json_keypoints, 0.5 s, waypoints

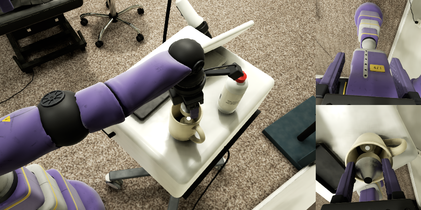R 526 -211 1139, 18 -5 -98, -26 -97 0, 39. L 275 38 1378, 0 0 -100, 0 -100 0, 68. Camera 276 -423 1646, 31 42 -85, 83 -55 3
{"right": {"points": [504.0, -204.9, 1256.7, 533.3, -182.6, 1138.8, 518.1, -239.4, 1138.9]}, "left": {"points": [275.2, 38.1, 1497.7, 275.0, -5.7, 1377.6, 275.1, 82.3, 1377.8]}}

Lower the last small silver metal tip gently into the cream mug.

{"right": {"points": [501.7, -204.8, 1228.8, 526.4, -201.0, 1111.0, 521.1, -220.5, 1111.0]}, "left": {"points": [275.1, 37.5, 1497.7, 275.0, -6.4, 1377.6, 275.1, 81.6, 1377.7]}}
